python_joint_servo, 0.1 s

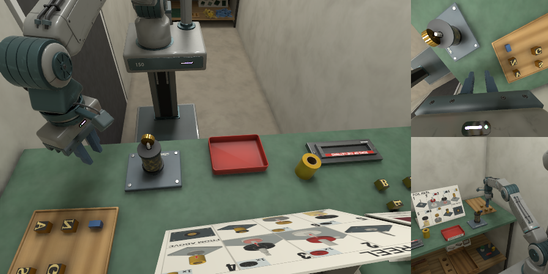R joints 6 53 -9 50 8 77 -77, 728 -118 144, 0 0 -100, 90 -44 0, 24. Torso joints 514. Camera 1046 76 562, -63 12 -77, 13 99 4
arm.servo_j([0.107, 0.930, -0.165, 0.874, 0.139, 1.346, -1.349])
arm.gripper.move(0.024)
torso.move(0.514)

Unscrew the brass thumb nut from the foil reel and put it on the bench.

arm.servo_j([0.108, 0.927, -0.159, 0.868, 0.130, 1.357, -1.380])
